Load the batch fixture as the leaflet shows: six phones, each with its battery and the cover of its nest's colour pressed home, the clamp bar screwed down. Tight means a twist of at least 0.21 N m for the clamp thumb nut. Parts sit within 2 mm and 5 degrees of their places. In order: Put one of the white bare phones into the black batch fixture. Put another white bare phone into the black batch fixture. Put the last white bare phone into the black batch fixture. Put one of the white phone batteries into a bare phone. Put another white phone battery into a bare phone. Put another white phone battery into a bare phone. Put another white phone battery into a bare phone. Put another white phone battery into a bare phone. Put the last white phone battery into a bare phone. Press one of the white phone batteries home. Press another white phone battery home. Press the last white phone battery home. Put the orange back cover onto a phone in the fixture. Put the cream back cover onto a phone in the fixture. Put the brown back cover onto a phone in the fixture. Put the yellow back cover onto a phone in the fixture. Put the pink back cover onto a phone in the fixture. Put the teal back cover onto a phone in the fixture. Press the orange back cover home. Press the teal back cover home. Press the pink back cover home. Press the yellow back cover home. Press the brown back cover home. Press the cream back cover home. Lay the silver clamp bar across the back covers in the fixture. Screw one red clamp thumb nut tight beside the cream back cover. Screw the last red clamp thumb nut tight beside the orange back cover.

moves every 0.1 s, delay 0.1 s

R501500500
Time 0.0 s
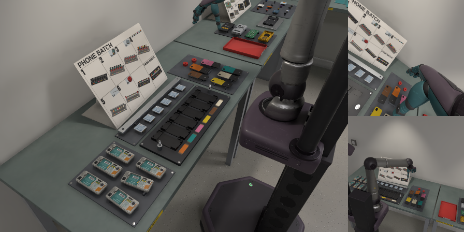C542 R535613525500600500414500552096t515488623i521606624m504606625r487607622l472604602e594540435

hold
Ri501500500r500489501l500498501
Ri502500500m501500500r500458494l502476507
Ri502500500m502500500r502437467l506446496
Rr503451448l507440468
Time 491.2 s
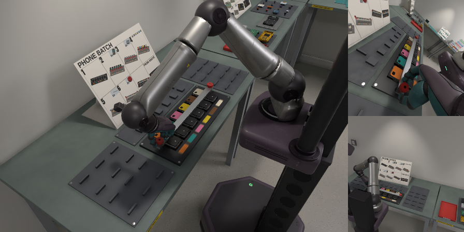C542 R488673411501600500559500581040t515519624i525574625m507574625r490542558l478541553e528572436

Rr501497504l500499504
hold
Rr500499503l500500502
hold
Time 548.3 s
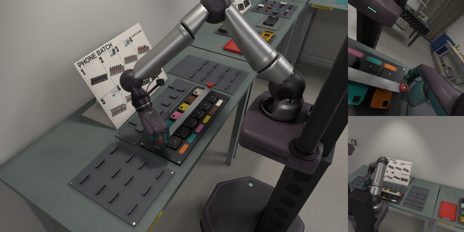C542 R488674411500600500566500425018t514529624i523563625m505562625r490542556l478542551e533573458

R502500501500533500500
R502500500500532500500
R501500500500532500500e518484502
R501500501500532501500
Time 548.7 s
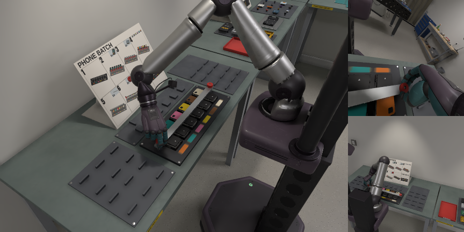C542 R488674411500600500534500406018t514529624i523563625m505562625r490542556l478542551e539568462

R501500501500533501500
R502500501500533501500
R502500501500533500500
R502500501500532500500
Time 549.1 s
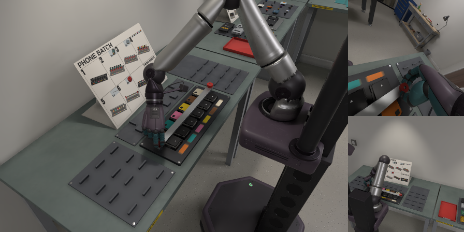C542 R488674411499600500498500400018t514529624i523563625m505562625r490542556l478542551e545563462

R502499500500532500500
R502499500500532500500
R502499500500532500500
R502499500500532500500
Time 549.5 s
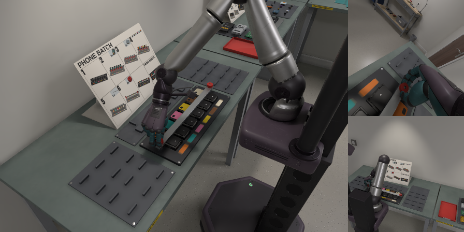C542 R488674411500600500462500407018t514529624i523563625m505562625r490542556l478542551e551558461

R503500500500532501500
R502500500500532501500
R502500500500532501500
R502500500500532500500
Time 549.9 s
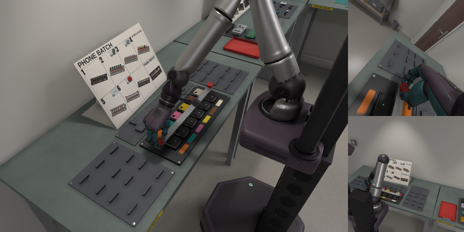C542 R488674412499600500432500427018t514529624i523563625m505562625r490542556l478542551e555555460

R502500500500533500500t505529489i498485495r500501500
R502499500500532500500
R502499500501532500500
R502499500501532500500e501494476
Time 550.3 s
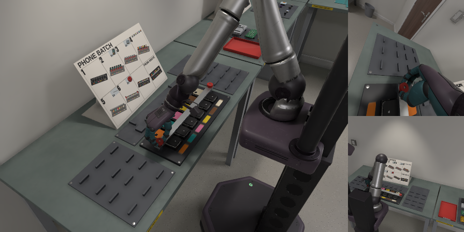C542 R488674412500600500410500457018t515529624i524563625m505562625r490543556l478542551e557552456

R502499499501532500500
R502500500500533500500
R502500500500532500500
R502499500500532500500
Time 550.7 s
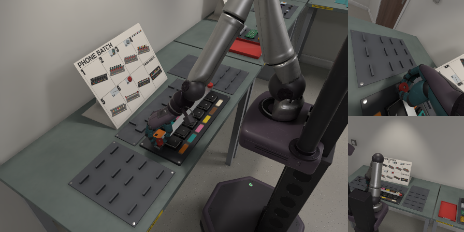C542 R488674412500600500400500492018t515530624i524563625m505562625r490543556l478542551e558551448

R502499499500532500500
R502499499500533500500
R501500499501533500500
R501500500501532500500
